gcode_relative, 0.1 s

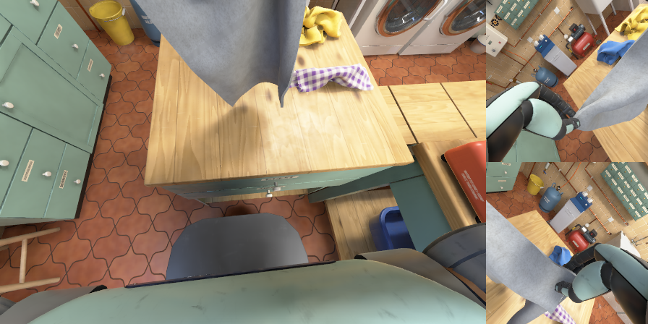R 494 -89 1180, -8 0 -100, 99 8 -8, 2, tips 12 34 103, 19 48 105, 4 49 105. L 477 114 1184, -10 -1 -99, -99 -3 10, 0, tips 15 -35 103, 17 -48 105, 3 -47 105. Base. Head -6 54. Camera 197 -7 1220, 34 -6 -94, -10 -100 3

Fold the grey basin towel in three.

T1 G91 G1 X-7.1 Y-2.8 Z14.3 A0.0 B0.4 C-1.5 S0.0
T2 G91 G1 X-3.3 Y-1.4 Z13.1 A0.5 B-0.3 C-0.2 S0.0
